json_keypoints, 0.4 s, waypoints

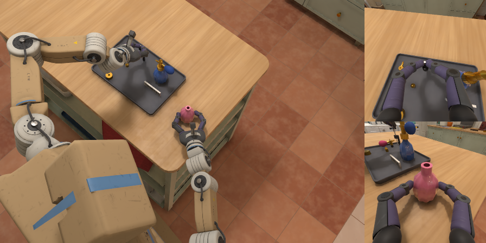R 494 181 38, 51 79 -34, 84 -55 0, 48, tips 0 -32 146, 0 33 146. L 516 481 116, 71 29 -64, 38 -92 0, 1, tips 0 8 145, 0 -9 146. Base. Camera 44 -206 1298, 30 27 -91, 75 -66 5
{"right": {"points": [432.2, 86.7, 77.9, 465.1, 200.1, 37.7, 522.4, 162.7, 37.3], "thumb": [0.0, -31.9, 145.9], "index": [0.0, 33.1, 146.3]}, "left": {"points": [430.4, 446.1, 193.0, 519.5, 471.4, 116.1, 511.6, 490.7, 116.1], "thumb": [0.0, 8.4, 145.5], "index": [0.0, -9.1, 145.9]}, "base": [0.0, 0.0, 0.000]}

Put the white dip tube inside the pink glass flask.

{"right": {"points": [432.2, 86.8, 77.7, 471.4, 196.2, 37.5, 516.2, 167.0, 37.2], "thumb": [0.0, -22.5, 143.9], "index": [0.0, 19.9, 143.6]}, "left": {"points": [428.3, 440.6, 246.3, 517.4, 465.4, 169.3, 509.9, 484.2, 169.2], "thumb": [0.0, 0.0, 141.9], "index": [0.0, 3.7, 139.9]}}
